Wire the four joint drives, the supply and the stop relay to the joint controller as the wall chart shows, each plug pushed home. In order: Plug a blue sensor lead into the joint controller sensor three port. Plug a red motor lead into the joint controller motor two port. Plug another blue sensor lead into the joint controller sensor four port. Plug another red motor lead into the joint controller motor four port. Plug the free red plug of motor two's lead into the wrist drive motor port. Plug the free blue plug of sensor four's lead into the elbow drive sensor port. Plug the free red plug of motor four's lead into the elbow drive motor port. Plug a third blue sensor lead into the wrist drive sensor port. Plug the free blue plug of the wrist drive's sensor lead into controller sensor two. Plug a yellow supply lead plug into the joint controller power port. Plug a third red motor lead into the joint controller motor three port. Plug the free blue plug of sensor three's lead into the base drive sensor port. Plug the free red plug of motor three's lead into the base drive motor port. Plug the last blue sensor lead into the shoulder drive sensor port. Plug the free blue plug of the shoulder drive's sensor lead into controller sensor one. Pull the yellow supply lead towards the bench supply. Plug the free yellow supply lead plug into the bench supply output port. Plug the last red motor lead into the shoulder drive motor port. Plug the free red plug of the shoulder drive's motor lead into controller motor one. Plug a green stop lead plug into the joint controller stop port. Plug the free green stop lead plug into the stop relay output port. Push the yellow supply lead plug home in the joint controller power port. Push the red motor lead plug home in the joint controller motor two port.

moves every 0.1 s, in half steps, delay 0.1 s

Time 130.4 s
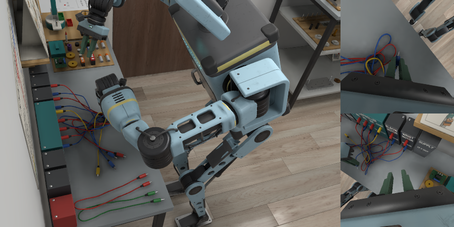C546 R442734540476587456412499547023e487690635 L480764491511597522588500452011e516710413

L479454418506410500500e552482417
L476466397510404502500e566488411
L475474393510406502500e572492420
L474478390509404503500e572492430
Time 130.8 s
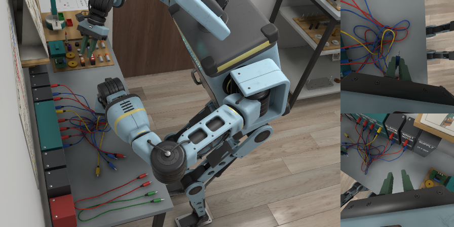C546 R442734540476587456412499547023e487690635 L475754472493595530598501519011e529707395

L474484390509404505500
L474488390506406506500
L473490386506404506500
L475494389504404508500
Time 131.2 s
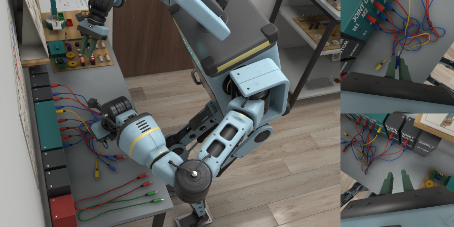C546 R442734540476587456412499547023e487690635 L470750448470593522560500580011e544707384

L476500391501406509500
L476516396501406509500e523502489
L477532406499414508500
L482552438498438506500
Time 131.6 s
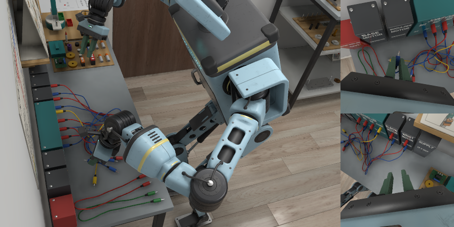C546 R442734540476587456412499547023e487690635 L464752424457590498493499600011e550708381

L489568472497462503500
L493564491497480501500
L495550496500488500500
L498526499
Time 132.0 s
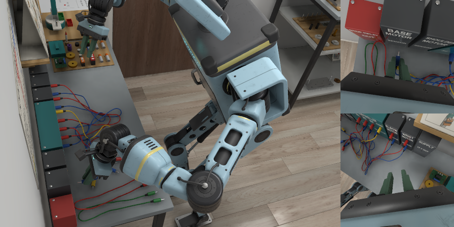C546 R442734540476587456412499547023e487690635 L461766418458590485467500594011e548714384

L499508502
hold
hold
hold
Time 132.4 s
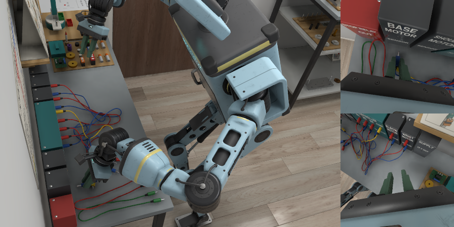C546 R442734540476587456412499547023e487690635 L461768418459590485465500594011e548715384

hold
hold
hold
L495502490
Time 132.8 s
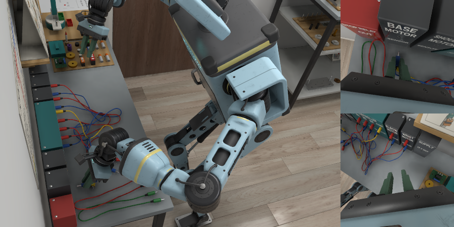C546 R442734540476587456412499547023e487690635 L461768418459590485465500594011e548715384

L490502481
L485502482500498500500
L485500488
L486500493
